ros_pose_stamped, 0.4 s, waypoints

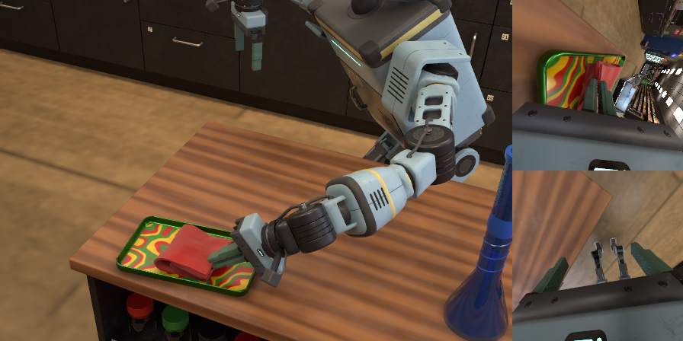R 459 20 205, 0 0 -100, 0 -100 0, 110. L 703 522 41, 70 -46 -54, 45 -31 84, 5. Camera 965 1403 891, -29 -76 -57, -94 35 1
right_pose: {position: {x: 0.4593, y: 0.0198, z: 0.2054}, orientation: {x: -1.000, y: 0.000, z: 0.000, w: 0.000}}
right_gripper: {position: 0.1100}
left_pose: {position: {x: 0.7034, y: 0.5216, z: 0.0408}, orientation: {x: 0.776, y: 0.412, z: 0.229, w: 0.419}}
left_gripper: {position: 0.0048}

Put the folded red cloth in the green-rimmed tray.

right_pose: {position: {x: 0.4592, y: 0.0199, z: 0.2054}, orientation: {x: -1.000, y: 0.000, z: 0.000, w: 0.000}}
left_pose: {position: {x: 0.7030, y: 0.5207, z: 0.0514}, orientation: {x: 0.778, y: 0.413, z: 0.229, w: 0.414}}
left_gripper: {position: 0.0061}
